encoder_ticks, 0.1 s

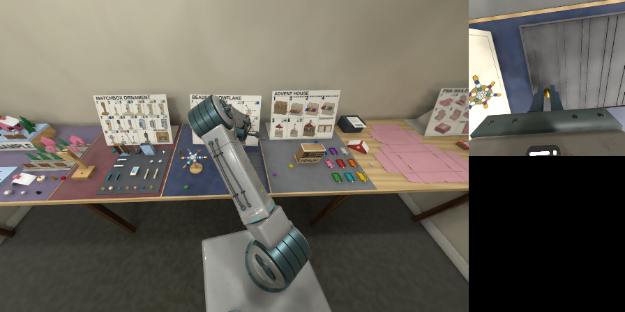R joints -27 51 -44 97 45 51 65, 598 -27 42, 0 0 -100, -98 20 0, 12. Torso joints 505. Base. Camera 1 133 712, 65 -14 -75, -21 -98 0
1737,2634,1546,3157,2560,2624,2790,12,505,0,0,2048

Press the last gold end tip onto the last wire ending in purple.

1645,2591,1498,3215,2563,2634,2908,9,504,0,0,2048
